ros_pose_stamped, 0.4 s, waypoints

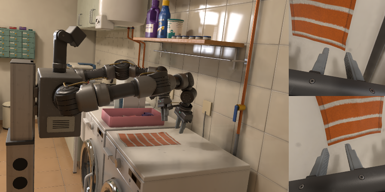R 671 -119 939, 1 29 -96, -4 96 29, 37. L 679 79 938, -1 -30 -96, 10 95 -29, 36. Base. Camera -90 -1402 1375, 38 91 -18, 92 -37 8
right_pose: {position: {x: 0.6711, y: -0.1186, z: 0.9386}, orientation: {x: -0.017, y: 0.989, z: 0.148, w: 0.007}}
right_gripper: {position: 0.0367}
left_pose: {position: {x: 0.6788, y: 0.0789, z: 0.9384}, orientation: {x: 0.051, y: 0.987, z: -0.149, w: 0.003}}
left_gripper: {position: 0.0357}
base: {forward: 0.0000, left: 0.0000, turn_left: 0.000}

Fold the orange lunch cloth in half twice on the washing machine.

right_pose: {position: {x: 0.6724, y: -0.1156, z: 0.9298}, orientation: {x: -0.231, y: 0.967, z: 0.111, w: 0.003}}
right_gripper: {position: 0.0397}
left_pose: {position: {x: 0.6803, y: 0.0745, z: 0.9297}, orientation: {x: 0.264, y: 0.956, z: -0.125, w: 0.011}}
left_gripper: {position: 0.0387}
